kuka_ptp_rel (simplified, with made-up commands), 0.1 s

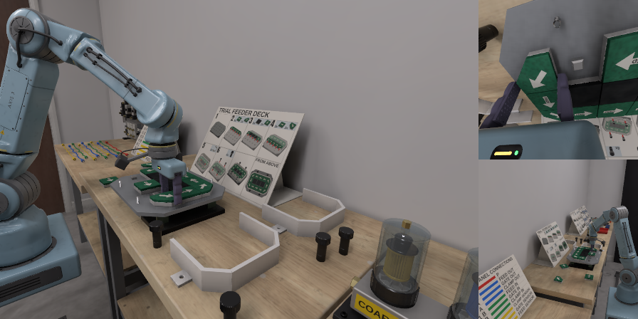R joints 25 16 -23 112 -9 62 -67, 362 -301 79, 1 -2 -100, 3 100 -2, 60. Torso joints 380. Base. Camera 115 -850 315, 64 72 -26, 75 -66 2

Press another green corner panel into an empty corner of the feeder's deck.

PTP_REL {A1 -0.55, A2 -0.77, A3 -0.03, A4 -0.34, A5 -0.85, A6 1.22, A7 0.44}
